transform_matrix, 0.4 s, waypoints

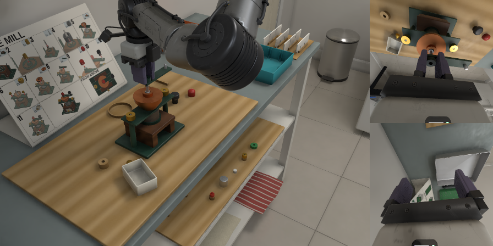R 583 -214 1225, 0 0 -100, 0 100 0, 94. L 186 -3 1056, 0 1 -100, -100 4 0, 21. Base. Camera 829 525 1526, -68 -42 -60, -53 85 0
right matrix: -1.000 0.000 0.000 0.583 0.000 1.000 -0.001 -0.214 0.000 -0.001 -1.000 1.225; gripper: 0.094
left matrix: -0.040 -0.999 0.004 0.186 -0.999 0.040 0.013 -0.003 -0.013 -0.003 -1.000 1.056; gripper: 0.021
base: 0.000 0.000 0.000

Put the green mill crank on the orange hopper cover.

right matrix: -1.000 0.000 0.000 0.583 0.000 1.000 -0.001 -0.214 0.000 -0.001 -1.000 1.226
left matrix: -0.040 -0.999 0.003 0.186 -0.999 0.040 0.013 -0.003 -0.013 -0.002 -1.000 1.049; gripper: 0.013
